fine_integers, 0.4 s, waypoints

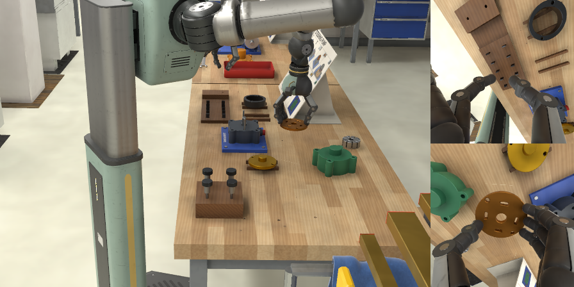R 426 -189 132, -1 1 -100, -62 79 2, 64, tips 0 -40 144, 23 40 147, 0 42 146, -23 36 147. L 447 282 181, -6 8 -100, 49 -86 -10, 20, tips 0 20 145, 23 -102 129, 0 -18 147, -23 -102 129. Base. Camera -657 -1524 806, 47 78 -41, 86 -51 1
42640,-18856,13246,10259,-29643,-257,6443,0,-4035,14437,2303,3958,14680,0,4178,14645,-2303,3558,14671,44703,28221,18137,-29493,-7837,659,1985,0,1977,14513,2303,-10227,12928,0,-1778,14681,-2303,-10227,12928,0,0,0

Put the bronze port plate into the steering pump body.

37008,-4869,14554,8301,-30261,-351,4943,0,-875,13615,2303,1928,14336,0,2554,14432,-2303,1777,14317,44686,28310,18117,-29497,-7839,656,2026,0,1904,14509,2303,-10187,12977,0,-1843,14683,-2303,-10187,12977,5,-3,-1
